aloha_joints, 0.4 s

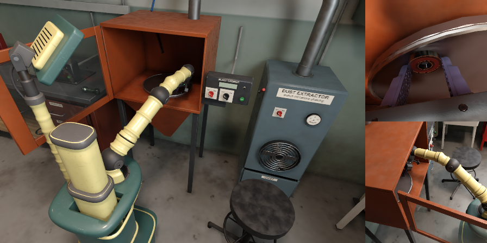R joints 26 53 24 41 6 70 -55, 759 -123 935, 40 33 -85, -64 77 0, 46. Torso joints 480. Camera -510 -498 1636, 77 21 -60, 29 -96 3
[0.449, 0.926, 0.426, 0.709, 0.100, 1.213, -0.951, 0.41, 0.480]

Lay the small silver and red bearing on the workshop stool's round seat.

[0.443, 0.918, 0.424, 0.678, 0.099, 1.247, -0.940, 0.32, 0.480]
